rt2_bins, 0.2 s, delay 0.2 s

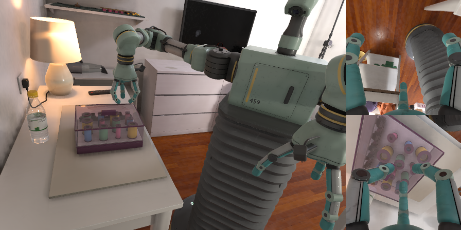R 222 -525 207, -4 -3 -100, 67 74 -5, 38, tips 0 -28 146, 23 14 146, -24 14 147. L 443 93 268, 0 0 -100, 0 -100 0, 142, tips 0 82 147, 71 -41 147, -71 -41 147. Base. Camera 859 -37 553, -83 -34 -45, -44 89 14

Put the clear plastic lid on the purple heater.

1 128 128 128 128 128 128 187 128 128 128 128 128 128 128 128 128 128 128 128 128 128 128 0 128 128 128 128 128 128 128 128 128 128 128 128
